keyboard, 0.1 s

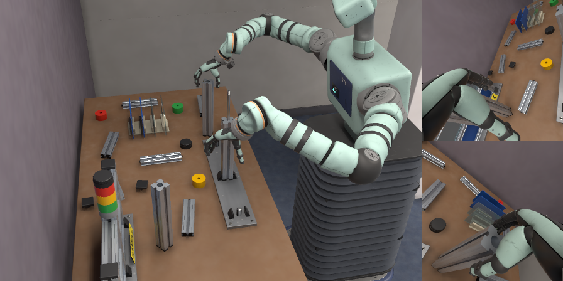R -13 907 1652, 0 100 0, -99 0 16, 65, tips 13 0 104, 18 79 106, 4 78 105. L 40 818 1075, 1 100 1, 89 0 -45, 81, tips 13 10 103, 18 -89 104, 3 -90 105. Base. Camera 1142, 0 58 81, 100 0 0

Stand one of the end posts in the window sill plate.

R> x15 thumb 2 15 0 index 0 -12 0 middle 0 -13 0
